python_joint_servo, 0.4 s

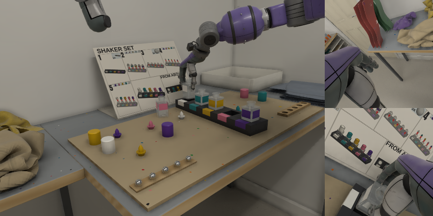R joints 108 65 -95 80 -123 56 -119, 593 -463 101, 0 0 -100, 84 -54 0, 35, tips 14 21 124, 23 71 125, 6 70 126, -10 42 56. L joints 104 77 -45 127 73 -103 60, 431 329 331, 0 1 -100, -94 -34 0, 96, tips 15 12 123, 21 -106 124, 4 -106 125, -13 -107 122. Torso joints 436. Base. Camera 247 464 318, 43 -85 -30, -90 -44 -5
right.servo_j([1.886, 1.139, -1.662, 1.397, -2.155, 0.972, -2.077])
right.gripper.move(0.035)
right.move_thumb(0.014, 0.021, 0.124)
right.move_index(0.023, 0.071, 0.125)
right.move_middle(0.006, 0.070, 0.126)
right.move_ring(-0.010, 0.042, 0.056)
left.servo_j([1.810, 1.342, -0.788, 2.209, 1.272, -1.795, 1.043])
left.gripper.move(0.096)
left.move_thumb(0.015, 0.012, 0.123)
left.move_index(0.021, -0.106, 0.124)
left.move_middle(0.004, -0.106, 0.125)
left.move_ring(-0.013, -0.107, 0.122)
torso.move(0.436)
base.move(0.000, 0.000, 0.000)

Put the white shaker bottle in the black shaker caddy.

right.servo_j([1.866, 1.150, -1.666, 1.419, -2.179, 0.949, -2.053])
right.gripper.move(0.020)
right.move_thumb(0.016, 0.039, 0.120)
right.move_index(0.023, 0.062, 0.123)
right.move_middle(0.006, 0.061, 0.123)
right.move_ring(-0.010, 0.041, 0.057)
